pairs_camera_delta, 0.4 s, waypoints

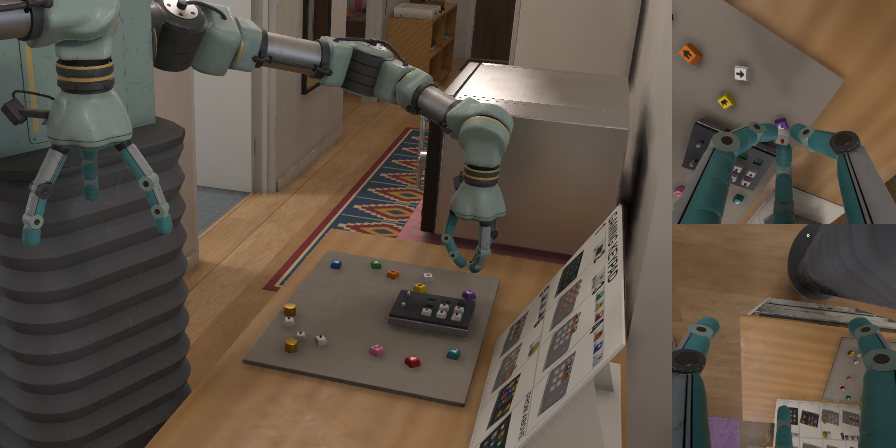R -276 -10 964, -4 92 38, 65 -27 71, 142, tips 0 -82 147, 71 41 147, -71 41 147. L 239 66 1472, -4 92 39, 74 -24 63, 15, tips 0 16 146, 14 -8 146, -13 -8 146. Base. Camera 690, 4 -92 -38

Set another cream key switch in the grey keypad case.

R: position x=+0 y=+0 z=+0 | L: position x=-30 y=+10 z=-34 rotation rx=-1.7 ry=+32.4 rz=+13.6 grip=-15 thumb thumb_x=+0 thumb_y=-3 thumb_z=-2 index index_x=-3 index_y=+3 index_z=-2 middle middle_x=+3 middle_y=+2 middle_z=-2 | base forward=+0 left=+0 turn_left=+0.0
